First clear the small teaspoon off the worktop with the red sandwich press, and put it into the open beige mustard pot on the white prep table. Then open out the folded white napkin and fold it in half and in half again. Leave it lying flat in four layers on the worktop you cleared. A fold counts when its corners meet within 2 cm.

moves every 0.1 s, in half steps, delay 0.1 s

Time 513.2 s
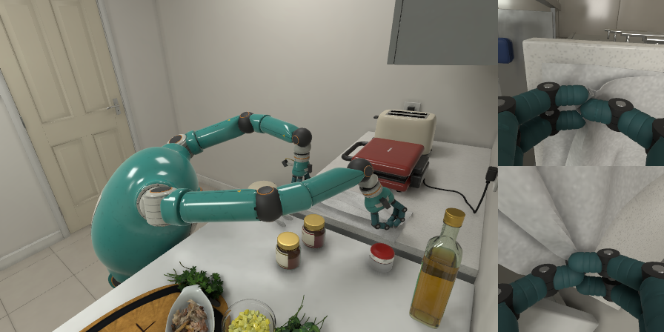C525 R607646431553585495583450524000t500494629i512499629m488503631e507604406 L543647490501600500563500578000t500508629i512497630m488497630e494588547

R494504492
hold
L500500500
hold
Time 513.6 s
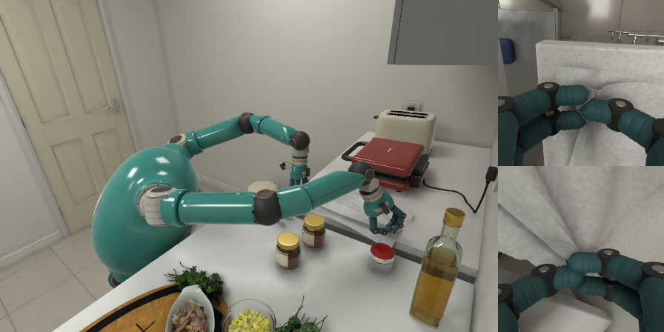C525 R605648428549587495585453522000t500494629i512499629m488503631e506604403 L542649489501600500563500578000t500508629i512497630m488497630e494588546

hold
hold
hold
hold
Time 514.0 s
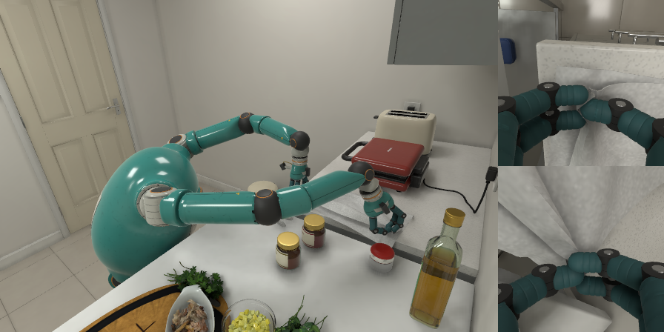C525 R605648428549587495585453522000t500494629i512499629m488503631e506604404 L542649488500600500563500578000t500508629i512497630m488497630e494589546

hold
hold
hold
hold
